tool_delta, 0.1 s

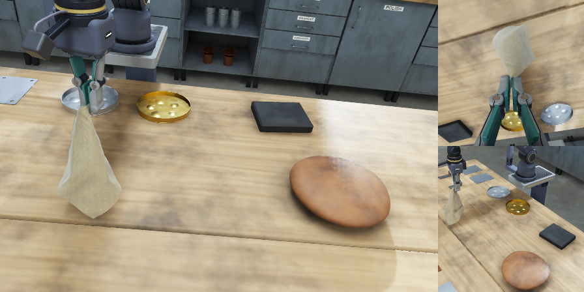R -167 294 489, 0 100 0, -97 0 23, 2. Camera 499, 6 59 80, 99 -11 0

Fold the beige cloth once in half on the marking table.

R500500500500500500498
